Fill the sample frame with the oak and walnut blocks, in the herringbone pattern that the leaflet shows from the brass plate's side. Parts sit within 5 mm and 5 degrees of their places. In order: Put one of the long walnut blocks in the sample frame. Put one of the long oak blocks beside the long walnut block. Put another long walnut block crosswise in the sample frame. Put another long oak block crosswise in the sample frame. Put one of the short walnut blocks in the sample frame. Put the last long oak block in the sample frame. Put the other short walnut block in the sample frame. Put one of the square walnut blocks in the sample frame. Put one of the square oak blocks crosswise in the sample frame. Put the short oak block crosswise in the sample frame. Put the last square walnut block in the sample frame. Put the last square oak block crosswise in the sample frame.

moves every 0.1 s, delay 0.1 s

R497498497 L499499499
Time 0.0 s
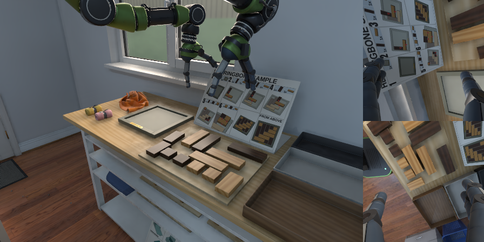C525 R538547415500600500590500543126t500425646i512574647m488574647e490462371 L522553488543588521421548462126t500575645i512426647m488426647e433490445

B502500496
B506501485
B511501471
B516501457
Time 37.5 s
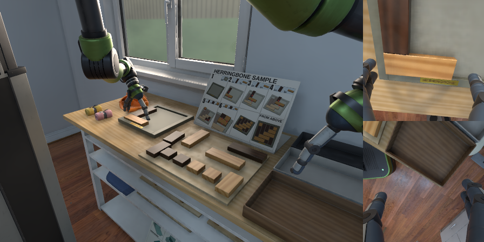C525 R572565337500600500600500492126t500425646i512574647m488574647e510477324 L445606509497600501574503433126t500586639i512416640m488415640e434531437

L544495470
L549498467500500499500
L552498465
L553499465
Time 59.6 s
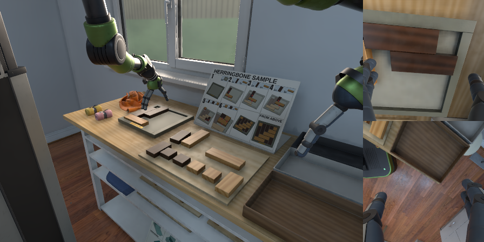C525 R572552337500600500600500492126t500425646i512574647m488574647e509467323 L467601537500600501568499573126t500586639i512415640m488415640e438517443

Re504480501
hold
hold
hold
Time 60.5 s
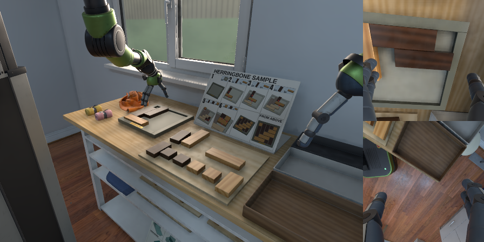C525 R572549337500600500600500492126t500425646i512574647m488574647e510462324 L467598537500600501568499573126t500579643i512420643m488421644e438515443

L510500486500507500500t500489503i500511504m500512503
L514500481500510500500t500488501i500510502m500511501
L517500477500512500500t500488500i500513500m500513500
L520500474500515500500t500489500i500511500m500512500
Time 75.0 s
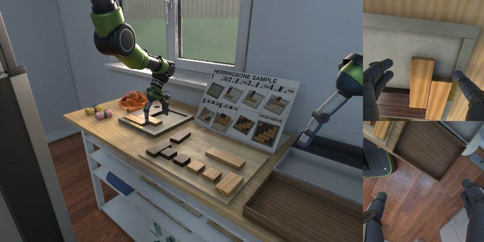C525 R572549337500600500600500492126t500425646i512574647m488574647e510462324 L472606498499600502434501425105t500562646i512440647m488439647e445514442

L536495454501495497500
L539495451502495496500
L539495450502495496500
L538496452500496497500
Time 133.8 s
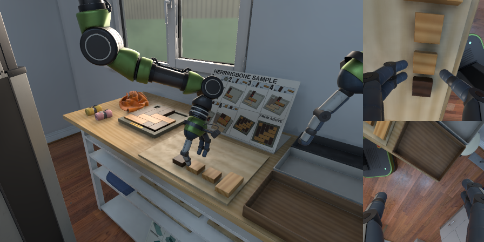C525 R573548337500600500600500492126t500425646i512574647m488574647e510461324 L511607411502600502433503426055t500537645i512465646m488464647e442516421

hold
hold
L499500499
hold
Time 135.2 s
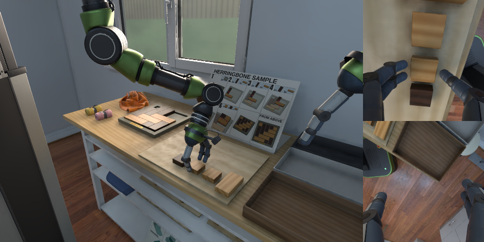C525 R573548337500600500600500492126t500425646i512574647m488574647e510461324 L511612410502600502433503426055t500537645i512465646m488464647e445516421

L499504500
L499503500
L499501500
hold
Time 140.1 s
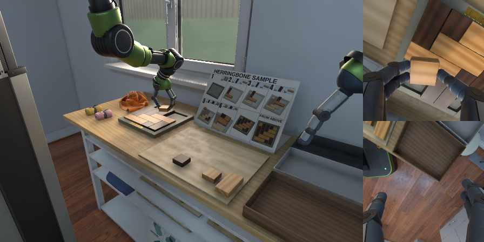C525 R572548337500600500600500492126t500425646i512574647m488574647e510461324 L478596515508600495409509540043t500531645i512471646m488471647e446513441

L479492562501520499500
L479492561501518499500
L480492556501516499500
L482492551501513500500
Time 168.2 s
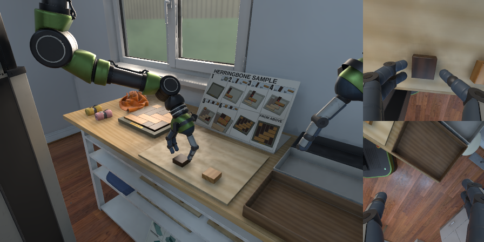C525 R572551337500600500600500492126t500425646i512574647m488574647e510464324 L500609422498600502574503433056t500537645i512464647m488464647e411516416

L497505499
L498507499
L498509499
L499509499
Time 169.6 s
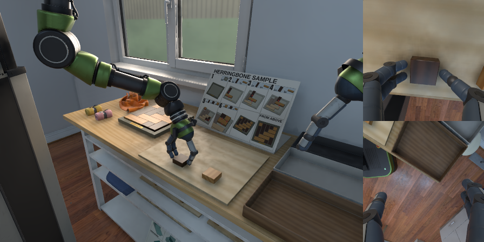C525 R572551337500600500600500492126t500425646i512574647m488574647e510464324 L499614422498600502574503433052t500535645i512466647m488466647e413517416

Lt500495500i500505500m500505500
Lt500495500i500505500m500505500
Lt500499500i500501500m500501500
Lt500496499i500503499m500503499
Lt500492498i500506499m500506499
Lt500490497i500508498m500508498
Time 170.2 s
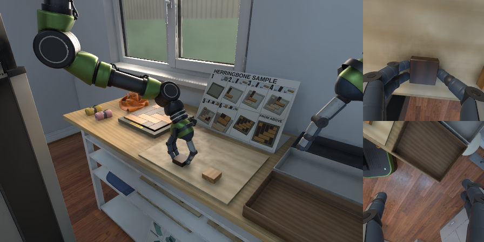C525 R572551337500600500600500492126t500425646i512574647m488574647e510464324 L499614422498600502574503433045t500531646i512470647m488469647e413517416

hold
Lt500490498i500509498m500508498
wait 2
L499498500
L499496500
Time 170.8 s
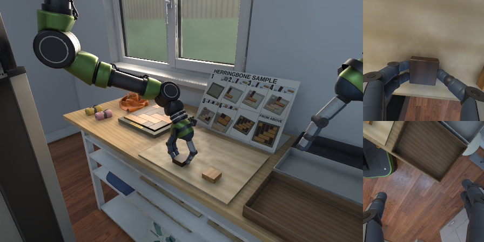C525 R572551337500600500600500492126t500425646i512574647m488574647e510464324 L499614422498600502574503433043t500530645i512470647m488470646e412517416

L498490500
L498485500
L499479503
L499475509
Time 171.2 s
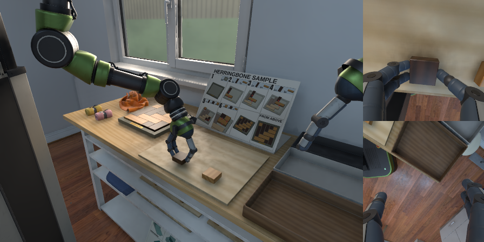C525 R572551337500600500600500492126t500425646i512574647m488574647e510464324 L499611422498600502574503433043t500530645i512470647m488470646e411516416

L499477521
L497482533
L496487545501500501500
L495489553
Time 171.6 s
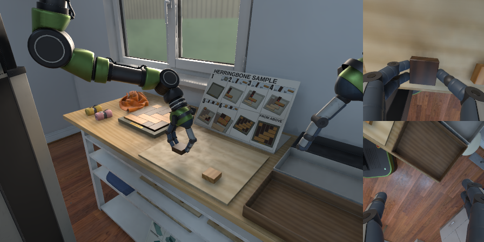C525 R572551337500600500600500492126t500425646i512574647m488574647e510464324 L499604431498600502574503433043t500530645i512470647m488470646e412516412

L496489559502500502500
L496490562
L496490563502500502500
L496490564
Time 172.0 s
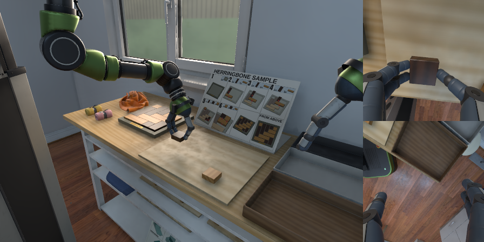C525 R572551337500600500600500492126t500425646i512574647m488574647e510464324 L498601450497600503574505433043t500530645i512470647m488470646e420518411

L496490564502500502500
L495490564502500502500
L495491564502500502500
L495491564502500502500
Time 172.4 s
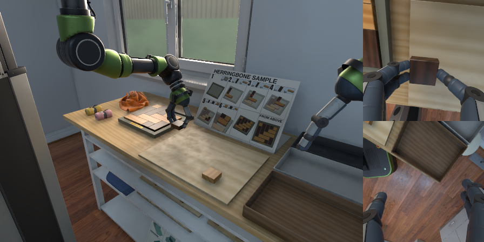C525 R572551337500600500600500492126t500425646i512574647m488574647e510464324 L497598470495600504574507433043t500530645i512470647m488470646e431519417

L495493564502501502500
L495495565502501502500
L494496565502500502500
L494496564502500502500
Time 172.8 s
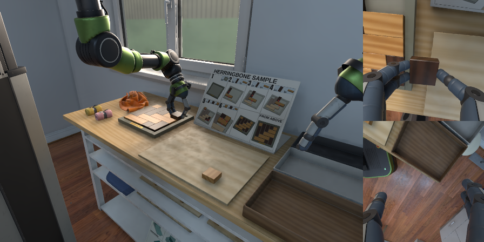C525 R572551337500600500600500492126t500425646i512574647m488574647e510464324 L496597488493600506574509433043t500530645i512470647m488470646e437519426

L495496563502500502500
L495496561
L496496557
L496496552501500501500
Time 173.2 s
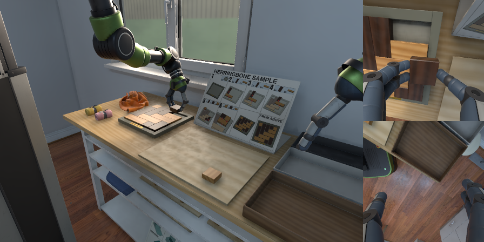C525 R572551337500600500600500492126t500425646i512574647m488574647e510464324 L495596511492599507573511433043t500530645i512470647m488470646e447515445

L496496545
L497497538
L497497531
L498497525501500500500
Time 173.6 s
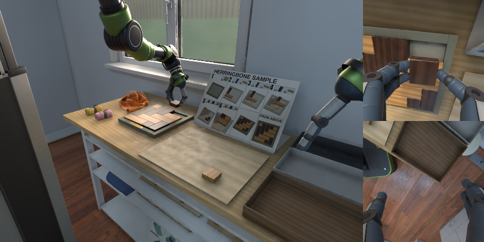C525 R572551337500600500600500492126t500425646i512574647m488574647e510464324 L494596523491599508573512433043t500530645i512470647m488470646e450511455

L498498517
L498498511
hold
hold
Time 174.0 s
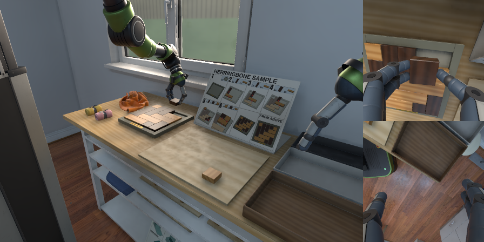C525 R572551337500600500600500492126t500425646i512574647m488574647e510464324 L494595529491599508573512433043t500530645i512470647m488470646e452508462

hold
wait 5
R497501499e500500500 L499501499
R497507499e501507500 L499507498e501508501
R497516499e501515500 L499516498e501517501
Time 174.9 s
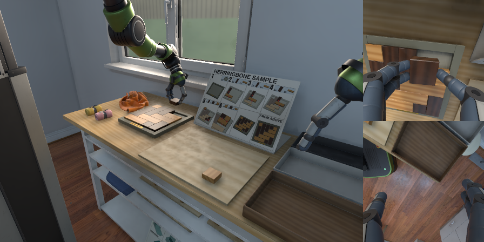C525 R572552337500600500600500492126t500425646i512574647m488574647e510465324 L494596529491599508573512433043t500530645i512470647m488470646e452509462

R497524499e502521500 L499525499e501523501
R497528498e502525500 L499529499e501527502
R497527499e500529500 L499527500e501529501
R498520499e499525500 L499520499e501523500
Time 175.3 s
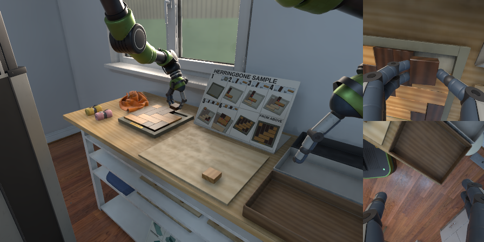C525 R572559337500600500600500492126t500425646i512574647m488574647e510470324 L494604529491599508573512433043t500530645i512470647m488470646e452514462

R497511499
hold
hold
hold
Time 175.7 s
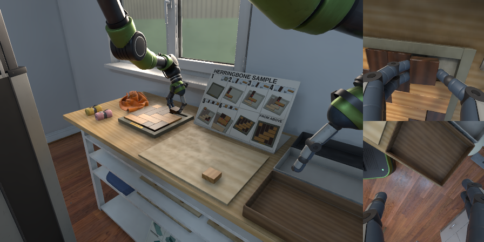C525 R573564337500600500600500492126t500425646i512574647m488574647e510477324 L494607529491599508573512433043t500530645i512470647m488470646e452520462

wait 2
L499500500
L498502500501500501500
L497503500
L497504499501501501500
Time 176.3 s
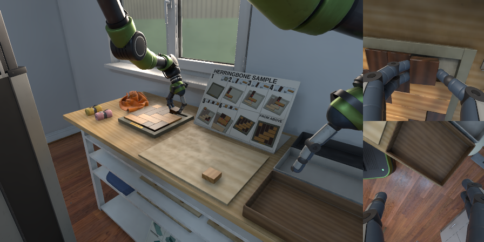C525 R572564337500600500600500492126t500425646i512574647m488574647e510477324 L494608529490599509573513433043t500530645i512470647m488470646e452520462

L498504499501501501500
L498504499501500501500
L499504499502500501500
L499503499
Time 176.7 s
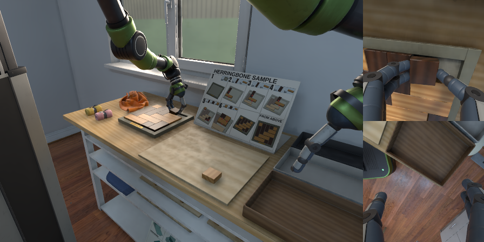C525 R572564337500600500600500492126t500425646i512574647m488574647e510477324 L493610529489599510573515433043t500530645i512470647m488470646e453520462

L499503499501500501500
hold
hold
hold
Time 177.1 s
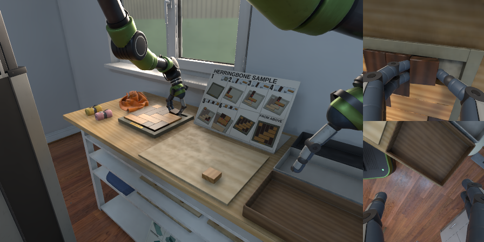C525 R572564337500600500600500492126t500425646i512574647m488574647e510477324 L493611529488599511573516433043t500530645i512470647m488470646e453520462

hold
L498499500
L498500500
hold
hold
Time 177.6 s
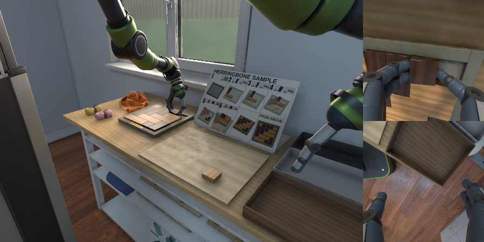C525 R572564337500600500600500492126t500425646i512574647m488574647e510477324 L493611530488599511573516433043t500530645i512470646m488470646e453520463

hold
Lt500493499i500506499m500506499
Lt500498500i500502500m500502500
Lt500501500i500499500m500499500
Lt500502500i500498500m500498500
Lt500503500i500496500m500496500
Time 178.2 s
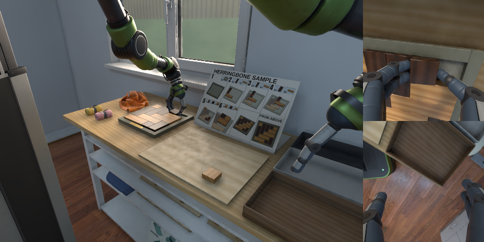C525 R572564337500600500600500492126t500425646i512574647m488574647e510477324 L493611530488599511573516433046t500532645i512470646m488469646e453520463

Lt500503500i500495500m500496500
Lm500496500
Li500497500m500498500
Lt500501500
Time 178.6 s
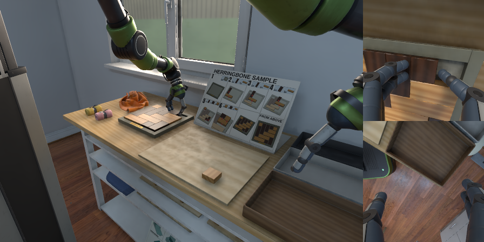C525 R572564337500600500600500492126t500425646i512574647m488574647e510477324 L493611530488599511573516433052t500535645i512466646m488466646e453520463

Lt500501500
L499499499t500501500
Lt500501500m500499500
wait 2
L499497499t500501500
L499493499
L499487499
L499482498
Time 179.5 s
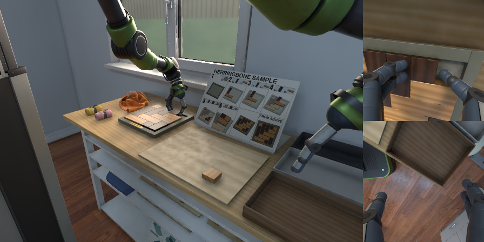C525 R572564337500600500600500492126t500425646i512574647m488574647e510477324 L493611530488599511573516433055t500537645i512464646m488465646e453520463

L501478491
L503477482
L506483469
L509489459
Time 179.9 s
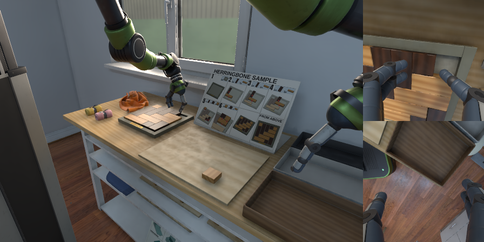C525 R572564337500600500600500492126t500425646i512574647m488574647e510477324 L494605528488599511573516433055t500537645i512464646m488465646e451522458

L512494448500504500500
L513497442500509499500
L514498438499514499500
L514499437498518499500
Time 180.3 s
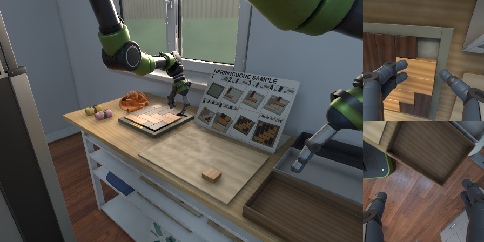C525 R572564337500600500600500492126t500425646i512574647m488574647e510477324 L498602511489599512569516429055t500537645i512464646m488465646e447528442

L514499438498521499500
L513499439498522499500
L512499441498523499500
L512499444498523499500
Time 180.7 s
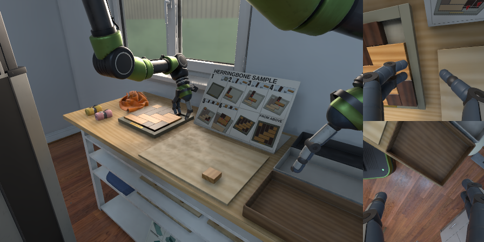C525 R572564337500600500600500492126t500425646i512574647m488574647e510477324 L502602491493599512552514416055t500537645i512464646m488465646e443531432

L511499446498524499500
L511499448497524499500
L512499450497524499500
L512499451497524499500
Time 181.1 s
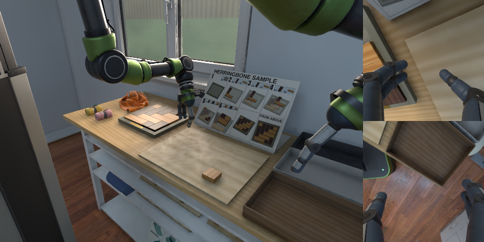C525 R572564337500600500600500492126t500425646i512574647m488574647e510477324 L506602476496599512531513406055t500537645i512464646m488465646e440531427

L512498451497524499500
L511499451497523499500
L511499451498523500500
L511498452498523500500
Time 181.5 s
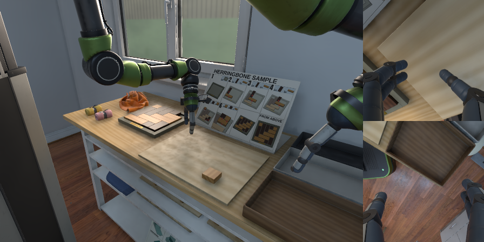C525 R572564337500600500600500492126t500425646i512574647m488574647e510477324 L510602461500600510506510401055t500537645i512464646m488465646e438532424

L511498452498524500500
L511498451497524500500
L511499449497524500500
L512499448497524500500
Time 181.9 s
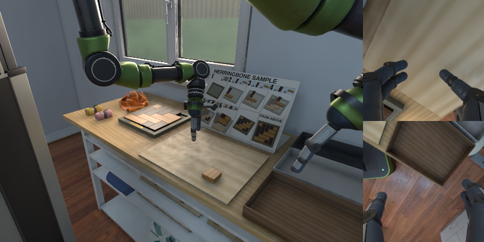C525 R572564337500600500600500492126t500425646i512574647m488574647e510477324 L513602446502600508480508402055t500537645i512464646m488465646e438532423

L513498446497524501500
L513497443497523501500
L514498440498523501500
L513498439498522501500
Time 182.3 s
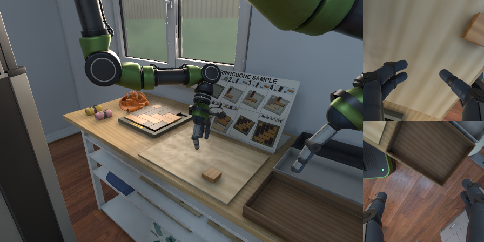C525 R572564337500600500600500492126t500425646i512574647m488574647e510477324 L517601429502600505455506411055t500537645i512464646m488465646e441531423

L513498441498520501500
L512499445498516500500
L510504453498510500500
L508509462
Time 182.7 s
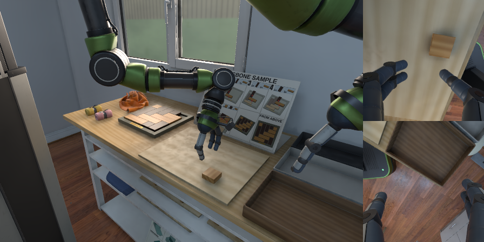C525 R572564337500600500600500492126t500425646i512574647m488574647e510477324 L522601410502600503437504423055t500537645i512464646m488465646e446531421

L505514475499502500500
L503517486
L501516494
L500513498
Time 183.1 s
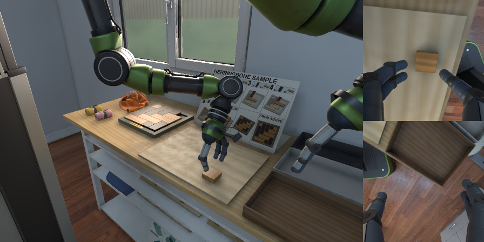C525 R572564337500600500600500492126t500425646i512574647m488574647e510477324 L524605400502600502433503426055t500537645i512464646m488465646e450530420

hold
hold
hold
hold
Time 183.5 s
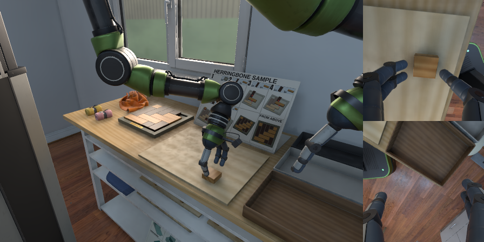C525 R572564337500600500600500492126t500425646i512574647m488574647e510477324 L524608400502600502433503426055t500537645i512464646m488465646e451530419

hold
hold
hold
L498500500
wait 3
L499500500
L499502499
L498504499
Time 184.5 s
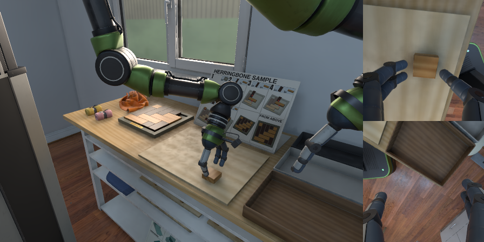C525 R572564337500600500600500492126t500425646i512574647m488574647e510477324 L524609400502600502433503426055t500537645i512464646m488465646e451530420

L498505498
L498507499
L498508499
L498509499
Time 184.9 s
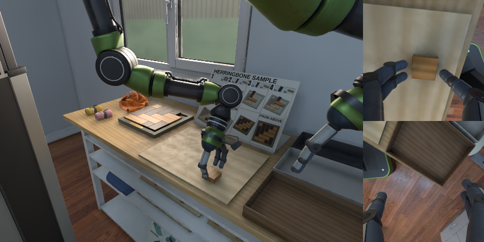C525 R572564337500600500600500492126t500425646i512574647m488574647e510477324 L524611400502600502433503426055t500537645i512464646m488465646e451530419

L498508499
L499506499
L499505499
hold
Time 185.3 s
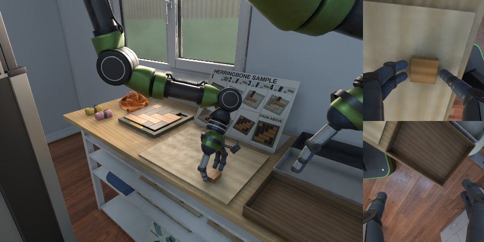C525 R572564337500600500600500492126t500425646i512574647m488574647e510477324 L524613399502600502433503426055t500537645i512464646m488465646e452530419

L499501500
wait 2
Lt500495500i500505500m500505500
hold
Lt500495500i500505500m500505500
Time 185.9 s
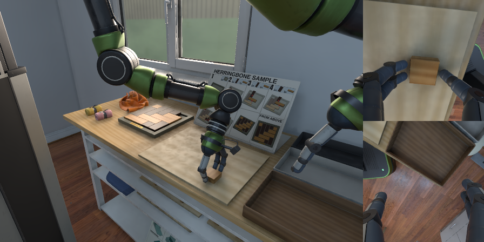C525 R572564337500600500600500492126t500425646i512574647m488574647e510477324 L524614399502600502433503426051t500535645i512466646m488467646e452530419

Lt500495500i500505500m500505500
Lt500495500i500505500m500505500
Lt500499500i500501500m500501500
Lt500495499i500503499m500503499
Lt500491498i500506499m500506499
Lt500490497i500507498m500507498
Lt500490497i500508498m500509498
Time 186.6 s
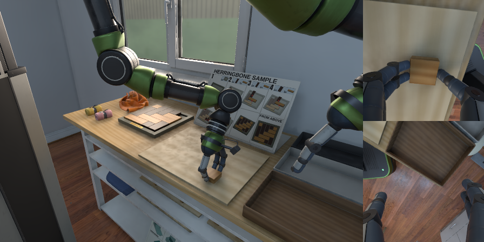C525 R572564337500600500600500492126t500425646i512574647m488574647e510477324 L523614399502600502433503426044t500530645i512470647m488470647e452530419

Li500509498
hold
hold
L499497499
L499495499
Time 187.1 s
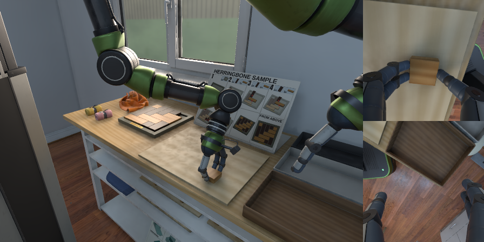C525 R572564337500600500600500492126t500425646i512574647m488574647e510477324 L524614399502600502433503426043t500530645i512470646m488470646e452530419

L499490499
L499485501
L498479504
L497476510500499500500
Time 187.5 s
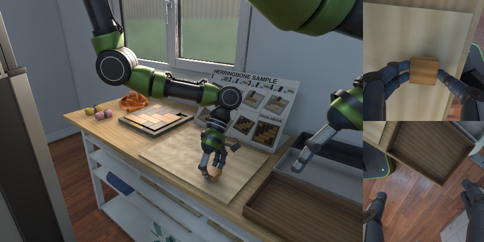C525 R572564337500600500600500492126t500425646i512574647m488574647e510477324 L523610400502600502433503426043t500530645i512470646m488470646e451530419

L495480521500496500500
L493487533501491500500
L490494545501486500500
L488497553501482499500
